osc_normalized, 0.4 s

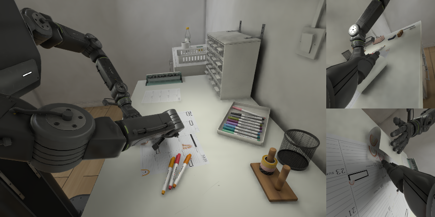R 488 135 729, 25 18 -95, -58 81 0, 25, tips 47 87 63, 21 122 80, 3 129 85, -15 122 82, -33 104 71. L 323 193 757, -1 -39 -92, -69 67 -27, 25, tips 47 -87 62, 22 -120 81, 4 -129 86, -14 -121 82, -34 -104 70. Camera 530 -374 1198, -8 85 -51, 99 2 -10

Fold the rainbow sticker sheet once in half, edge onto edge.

[0.000, 0.000, 0.000, 0.000, 0.000, 0.000, 0.40, 0.000, 0.000, 0.000, 0.000, 0.000, 0.000, 0.000, 0.000, 0.000, 0.000, 0.000, 0.000, -0.002, -0.001, 0.000, 0.019, -0.009, -0.203, 0.001, -0.156, 0.044, 0.37, 0.000, 0.000, 0.000, 0.000, 0.000, 0.000, 0.000, 0.000, 0.000, 0.000, 0.000, 0.000, 0.000, 0.000, 0.000]
